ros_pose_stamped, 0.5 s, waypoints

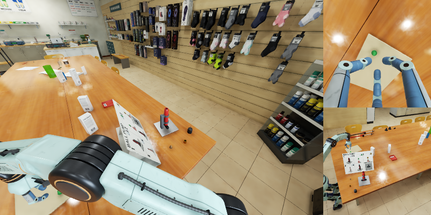R 492 412 98, 0 -1 -100, -13 99 -1, 29, tips 0 -23 146, 20 11 147, -19 12 146. Base. Camera 48 153 650, 61 -53 -59, -66 -75 0
pose: {position: {x: 0.4917, y: 0.4116, z: 0.0977}, orientation: {x: 0.064, y: -0.998, z: 0.005, w: 0.003}}
gripper: {position: 0.0293}
thumb: {thumb_x: 0.0000, thumb_y: -0.0228, thumb_z: 0.1460}
index: {index_x: 0.0196, index_y: 0.0112, index_z: 0.1465}
middle: {middle_x: -0.0192, middle_y: 0.0117, middle_z: 0.1462}
base: {forward: 0.0000, left: 0.0000, turn_left: 0.000}

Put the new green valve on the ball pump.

pose: {position: {x: 0.4955, y: 0.4190, z: 0.0897}, orientation: {x: 0.060, y: -0.998, z: -0.001, w: -0.001}}
gripper: {position: 0.0296}
thumb: {thumb_x: 0.0000, thumb_y: -0.0234, thumb_z: 0.1461}
index: {index_x: 0.0200, index_y: 0.0110, index_z: 0.1465}
middle: {middle_x: -0.0193, middle_y: 0.0118, middle_z: 0.1462}
base: {forward: -0.0006, left: 0.0004, turn_left: 0.000}
